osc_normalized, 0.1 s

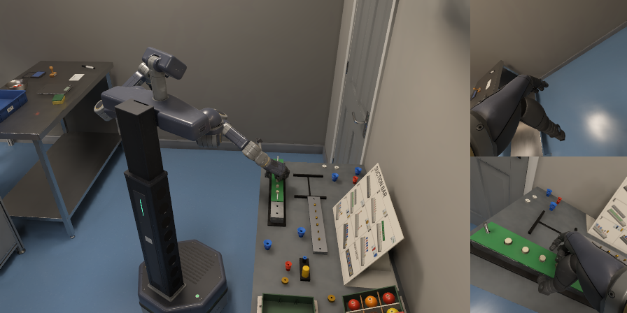R 335 -412 895, 23 8 -97, 49 -87 4, 41, tips 16 9 117, 15 85 119, 6 45 70, -10 40 62, -21 40 56. L 426 451 1071, 0 -1 -100, -82 -57 0, 96, tips 15 12 123, 21 -106 124, 4 -106 125, -13 -107 122, -28 -104 102. Base. Camera -975 -1102 2023, 67 48 -56, 57 -82 -2

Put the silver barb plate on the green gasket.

[0.000, 0.001, 0.066, 0.000, 0.000, 0.000, 0.12, 0.000, 0.000, 0.000, 0.000, 0.000, 0.000, 0.000, 0.000, 0.000, 0.000, 0.000, 0.008, -0.002, 0.001, 0.006, 0.000, 0.000, 0.000, 0.000, 0.000, 0.000, -1.00, 0.000, 0.000, 0.000, 0.000, 0.000, 0.000, 0.000, 0.000, 0.000, 0.000, 0.000, 0.000, 0.000, 0.000, 0.000, 0.000, 0.000, 0.000]
